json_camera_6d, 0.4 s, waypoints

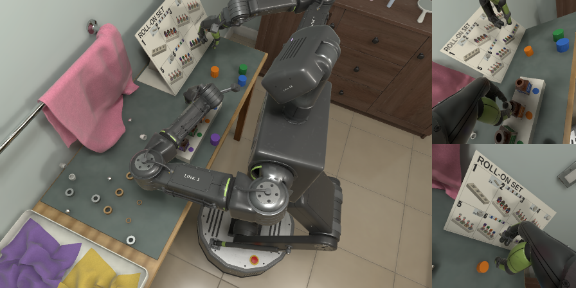R -27 -400 1206, -6 50 87, -77 -57 28, 33, tips 15 23 124, 23 71 125, 6 71 125, -10 41 66, -21 39 60. L -61 -139 1151, -6 49 87, 43 80 -42, 6, tips 15 -33 125, 15 -63 125, 6 -45 63, -10 -42 56, -22 -42 51. Base. Camera 1836, 6 -49 -87
{"right": {"position": [-0.027, -0.400, 1.206], "rotation": [-0.634, 0.652, -0.417, -0.771, -0.574, 0.276], "gripper": 0.033, "thumb": [0.015, 0.023, 0.124], "index": [0.023, 0.071, 0.125], "middle": [0.006, 0.071, 0.125], "ring": [-0.010, 0.041, 0.066], "little": [-0.021, 0.039, 0.060]}, "left": {"position": [-0.061, -0.139, 1.151], "rotation": [0.899, -0.350, 0.264, 0.433, 0.798, -0.418], "gripper": 0.006, "thumb": [0.015, -0.033, 0.125], "index": [0.015, -0.063, 0.125], "middle": [0.006, -0.045, 0.063], "ring": [-0.010, -0.042, 0.056], "little": [-0.022, -0.042, 0.051]}, "base": [0.000, 0.000, 0.000]}

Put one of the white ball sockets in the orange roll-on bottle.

{"right": {"position": [-0.027, -0.400, 1.206], "rotation": [-0.634, 0.652, -0.416, -0.771, -0.574, 0.276], "gripper": 0.033, "thumb": [0.015, 0.023, 0.124], "index": [0.024, 0.070, 0.125], "middle": [0.006, 0.071, 0.126], "ring": [-0.010, 0.041, 0.065], "little": [-0.021, 0.039, 0.059]}, "left": {"position": [-0.061, -0.140, 1.155], "rotation": [0.899, -0.350, 0.264, 0.434, 0.798, -0.418], "gripper": 0.000, "thumb": [0.016, -0.045, 0.122], "index": [0.017, -0.053, 0.122], "middle": [0.006, -0.045, 0.063], "ring": [-0.011, -0.042, 0.056], "little": [-0.021, -0.042, 0.051]}, "base": [0.000, 0.000, 0.000]}
